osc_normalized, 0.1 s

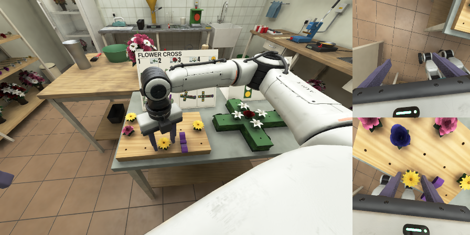R 381 -99 23, 0 0 -100, 3 -100 0, 62. L 352 308 175, 0 0 -100, 0 -100 0, 128. Base. Head -26 46. Camera 142 -35 425, 62 -30 -73, -44 -90 0

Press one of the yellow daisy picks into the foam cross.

[0.000, 0.000, 0.000, 0.000, 0.000, 0.000, 0.66, 0.000, 0.000, 0.000, 0.000, 0.000, 0.000, -1.00, 0.000, 0.000, 0.000, 0.000, 0.000]
